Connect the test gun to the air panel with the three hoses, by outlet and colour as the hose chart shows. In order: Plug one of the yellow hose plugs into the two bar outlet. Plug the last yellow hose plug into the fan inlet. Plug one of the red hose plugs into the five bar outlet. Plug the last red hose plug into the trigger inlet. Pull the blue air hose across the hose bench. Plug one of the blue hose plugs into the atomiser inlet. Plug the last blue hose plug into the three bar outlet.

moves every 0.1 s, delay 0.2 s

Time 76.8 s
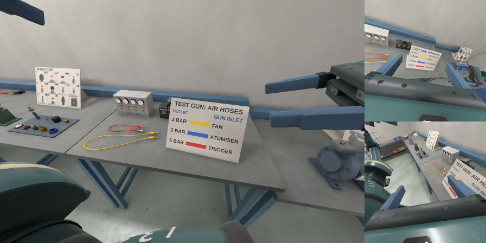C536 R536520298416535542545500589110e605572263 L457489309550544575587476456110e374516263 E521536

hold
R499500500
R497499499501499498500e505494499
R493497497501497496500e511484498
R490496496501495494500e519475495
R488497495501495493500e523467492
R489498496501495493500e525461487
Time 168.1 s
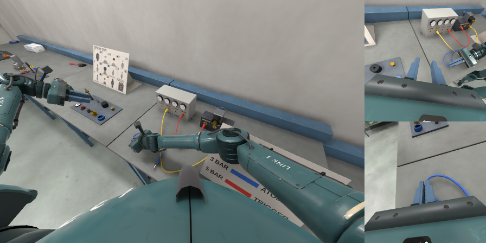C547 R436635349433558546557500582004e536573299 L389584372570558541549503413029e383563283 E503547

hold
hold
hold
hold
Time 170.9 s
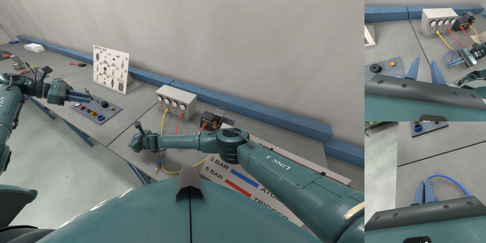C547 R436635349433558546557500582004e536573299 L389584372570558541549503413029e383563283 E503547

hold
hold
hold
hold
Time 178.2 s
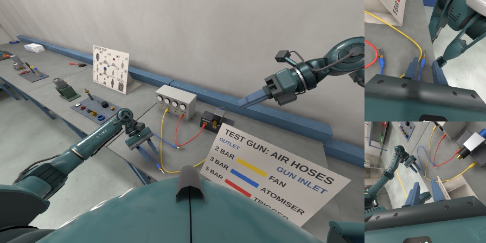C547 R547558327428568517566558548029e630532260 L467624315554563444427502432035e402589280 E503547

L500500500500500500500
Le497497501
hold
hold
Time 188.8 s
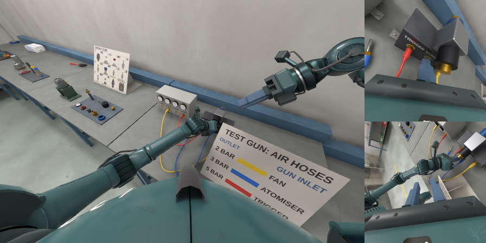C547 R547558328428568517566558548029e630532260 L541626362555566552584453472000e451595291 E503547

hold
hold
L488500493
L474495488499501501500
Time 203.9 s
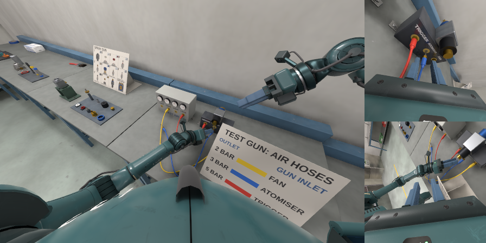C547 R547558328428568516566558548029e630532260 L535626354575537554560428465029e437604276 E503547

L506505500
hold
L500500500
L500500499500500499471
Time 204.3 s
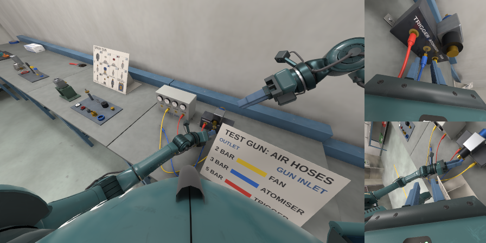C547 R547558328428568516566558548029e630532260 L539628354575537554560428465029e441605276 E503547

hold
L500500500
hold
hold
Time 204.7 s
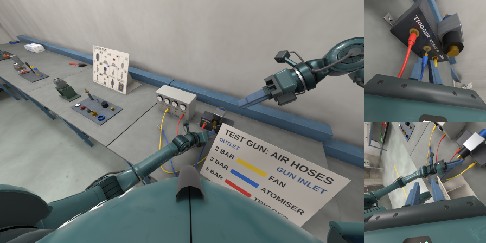C547 R547558328428568516566558548029e630532260 L539629354576536555560428465014e441605276 E503547

hold
hold
L501499501498502501500
L501499503496504502500e492489519
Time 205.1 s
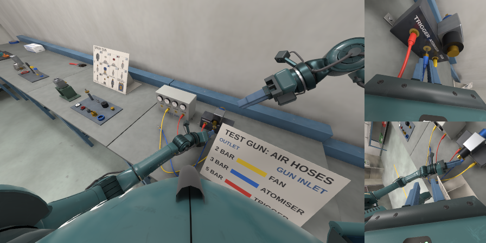C547 R547558328428568516566558548029e630532260 L539628354576537554560428465012e441605276 E503547

L502499506497503502500
L504500510
L506500512
L507499515
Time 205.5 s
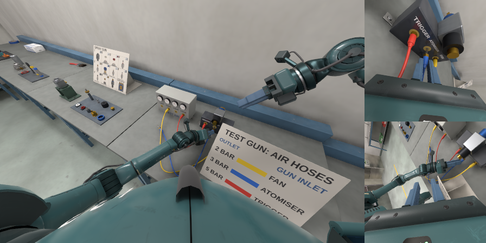C547 R547558328428568516566558548029e630532260 L539628355577540550560428466012e439602281 E503547

L508500516
L508502513
L506501509
L506499509
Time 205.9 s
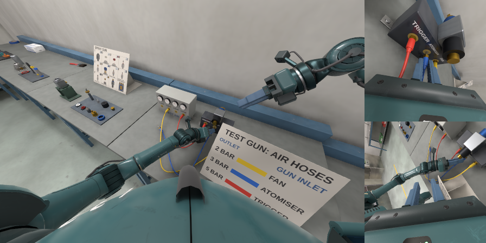C547 R547558328428568517566558548029e630532260 L541628358577541549560428466013e440600284 E503547

L506498510
L504497511
L503498511
L503500512
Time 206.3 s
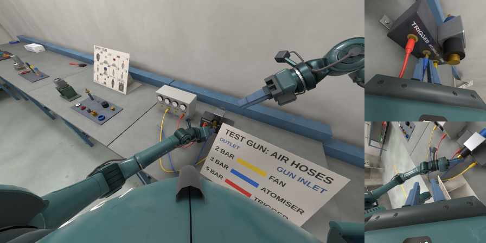C547 R547558328428568517566558548029e630532260 L541628358577541549561428466012e441599285 E503547

L505501511
L506500510
L505500509
L503500506
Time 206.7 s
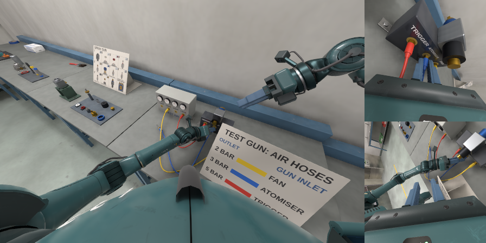C547 R547558328428568517566558548029e630532260 L542628360577541549560428466012e442598287 E503547

L501500503
L499500500
hold
hold
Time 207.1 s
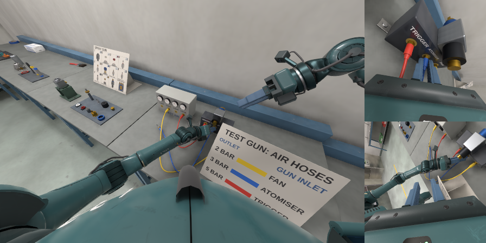C547 R547558328428568517566558548029e630532260 L542628360577541549560428466012e442598286 E503547

hold
hold
hold
hold
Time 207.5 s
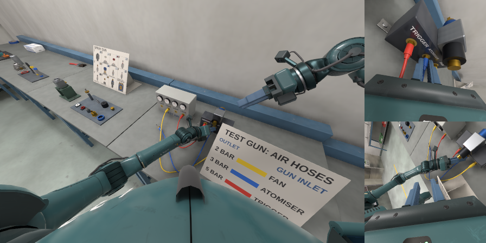C547 R547558328428568516566558548029e630532260 L542628360577540550560428466012e442599286 E503547

L499500499
hold
hold
hold
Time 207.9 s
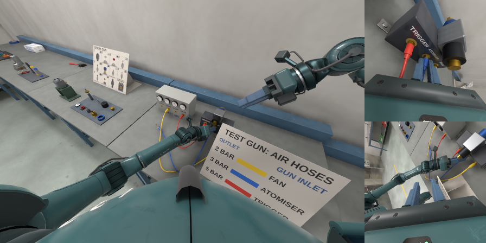C547 R547558328428568516566558548029e630532260 L542628360577540550560428466012e442599285 E503547

hold
hold
hold
hold
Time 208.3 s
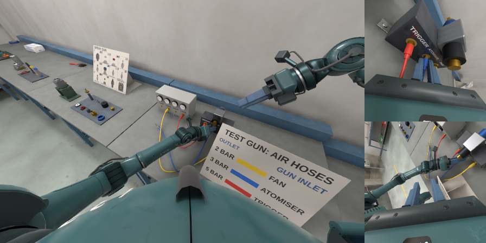C547 R547558328428568516566558548029e630532260 L542628360576540550560428466012e442599285 E503547

hold
hold
hold
hold
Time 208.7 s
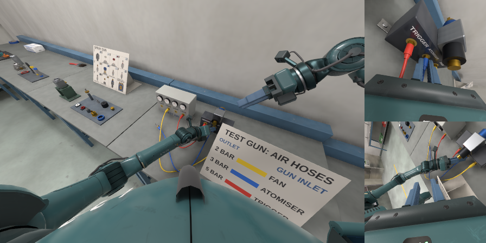C547 R547558328428568516566558548029e630532260 L542628360576540550560428466012e442599285 E503547

hold
hold
hold
hold
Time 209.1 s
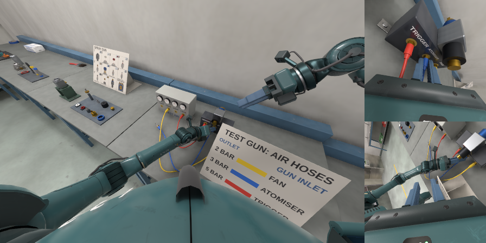C547 R547558328428568516566558548029e630532260 L542628360576540550560428466012e442599285 E503547

hold
hold
hold
hold
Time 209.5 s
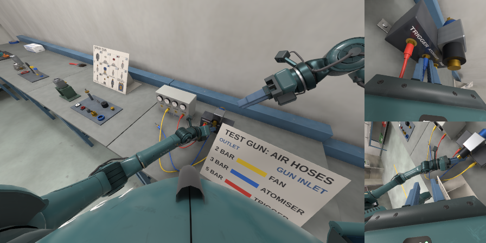C547 R547558328428568516566558548029e630532260 L542628360576540550560428466012e442599285 E503547

hold
hold
hold
hold
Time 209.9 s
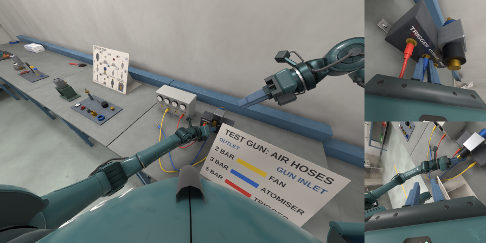C547 R547558328428568516566558548029e630532260 L542628360576540550560428466012e442599285 E503547

hold
hold
hold
hold
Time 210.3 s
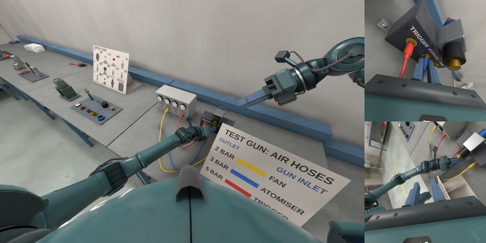C547 R547558328428568516566558548029e630532260 L542628360576540550560428466012e442599285 E503547

hold
hold
hold
hold
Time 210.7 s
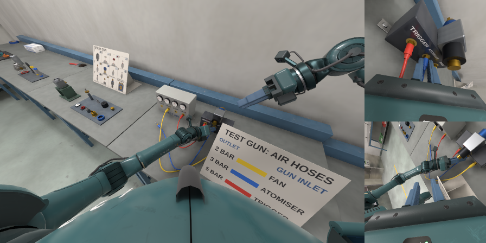C547 R547558328428568516566558548029e630532260 L542628360576540550560428466012e442599285 E503547

hold
hold
hold
hold
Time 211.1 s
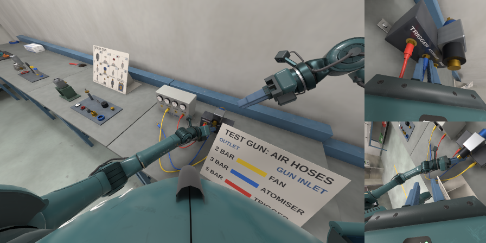C547 R547558328428568516566558548029e630532260 L542628360576540550560428466012e442599285 E503547

hold
hold
hold
hold
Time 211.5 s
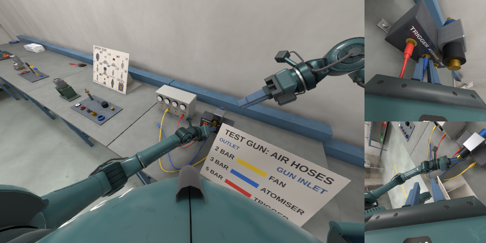C547 R547558328428568516566558548029e630532260 L542628360576540550560428466012e442599285 E503547

hold
hold
hold
hold
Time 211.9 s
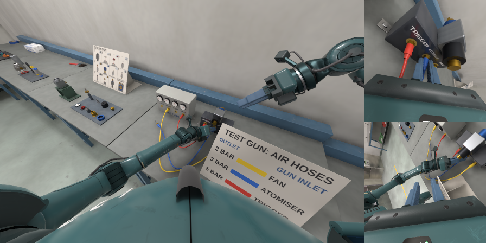C547 R547558328428568516566558548029e630532260 L542628360576540550560428466012e442599285 E503547

hold
hold
L498501499
hold
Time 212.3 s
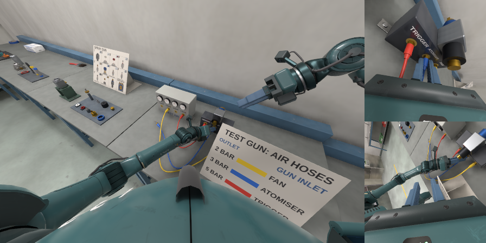C547 R547558328428568516566558548029e630532260 L542628360576540550560428466012e442599285 E503547

L498501498
hold
L498501498500500500517
hold
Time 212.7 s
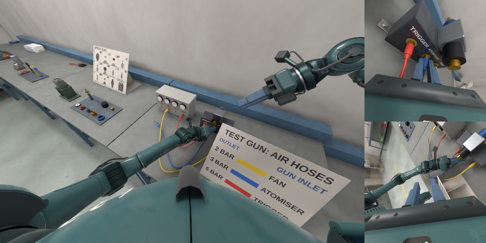C547 R547558328428568516566558548029e630532259 L542628360577540550560428466012e442599285 E503547

hold
hold
hold
hold
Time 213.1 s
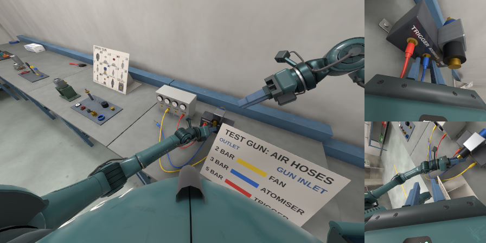C547 R547558328428568516566558548029e630532260 L542628360577540550560428466029e442599285 E503547

hold
hold
hold
L501499500
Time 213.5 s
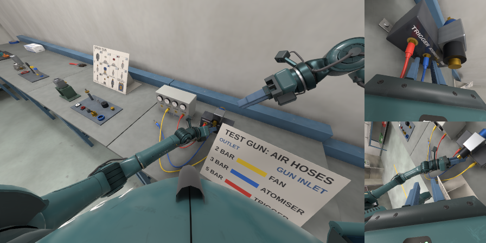C547 R547558328428568516566558548029e630532260 L542628360577540550560428466029e442599285 E503547

hold
hold
hold
hold
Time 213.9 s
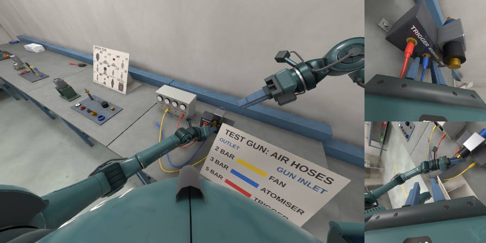C547 R547558328428568516566558548029e630532260 L542628360577540550560428466029e442599285 E503547

hold
hold
hold
hold
